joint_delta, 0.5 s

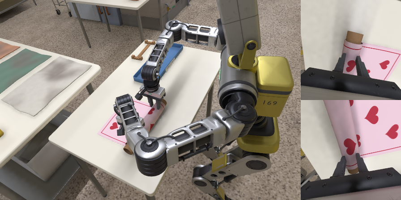R joints 95 14 -100 97 -86 81 8, 399 2 881, 0 -1 -100, 96 -27 0, 30. L joints 99 44 -106 102 94 -79 -49, 448 187 880, 0 0 -100, 96 -26 0, 30. Torso joints 360. Base. Camera 137 688 1668, 27 -65 -71, -96 -25 -13

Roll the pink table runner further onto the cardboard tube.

R498503503445505506442499 L489455513418513491464499 B500500500
